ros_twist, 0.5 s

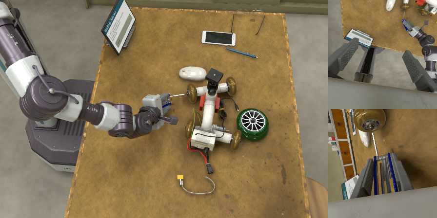R 560 -240 836, 34 77 -55, 17 -62 -77, 36. L 510 -71 1290, 0 0 -100, 0 -100 0, 104. Camera 629 -891 1896, -6 50 -86, 100 8 -2

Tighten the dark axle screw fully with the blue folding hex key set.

right_twist: {linear: {x: -0.005, y: 0.012, z: 0.016}, angular: {x: -1.56, y: -0.42, z: 0.01}}
right_gripper: {position: 0.000}
left_twist: {linear: {x: 0.000, y: 0.000, z: 0.000}, angular: {x: 0.00, y: 0.00, z: 0.00}}
left_gripper: {position: 0.104}
